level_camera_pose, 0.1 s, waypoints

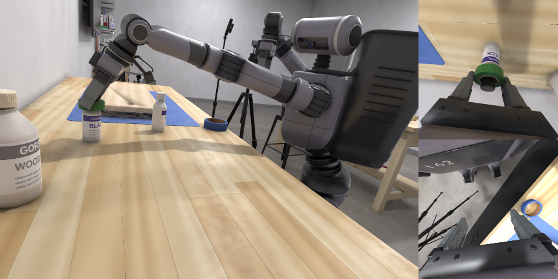R 232 23 1092, 0 100 0, -42 0 -91, 94. L -284 138 631, -48 87 -8, 18 1 -98, 61. Camera 1169, 4 30 95, 99 -14 0
R558506523500600500458500409094 L429534408452587492518501402061

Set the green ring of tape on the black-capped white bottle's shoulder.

L429535408452587491518500402094
